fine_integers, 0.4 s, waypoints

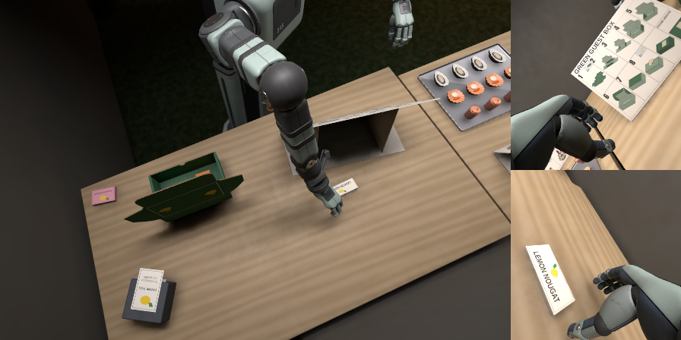R 520 -307 834, -3 7 -100, 99 -15 -4, 68, tips 12 -1 104, 18 79 105, 3 79 106, -10 79 102. L 402 257 974, 18 -18 -97, -68 69 -26, 31, tips 12 -18 104, 18 -61 105, 3 -61 105, -11 -61 102. Base. Camera 516 -605 1732, -26 25 -93, 80 60 -6
52032,-30731,83350,-23245,-19988,-400,6808,1238,-127,10443,1775,7933,10543,346,7949,10560,-1020,7928,10186,40240,25748,97415,-11515,27885,-3628,3059,1226,-1755,10434,1770,-6069,10509,308,-6079,10491,-1071,-6138,10194,0,0,0

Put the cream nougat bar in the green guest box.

52230,-26416,80962,-23371,-20107,-481,6778,1221,-123,10445,1772,7953,10540,349,7968,10561,-1017,7947,10184,40216,25731,97426,-11514,27884,-3632,3052,1223,-1765,10434,1792,-6051,10477,318,-6060,10463,-1068,-6143,10191,4,7,0
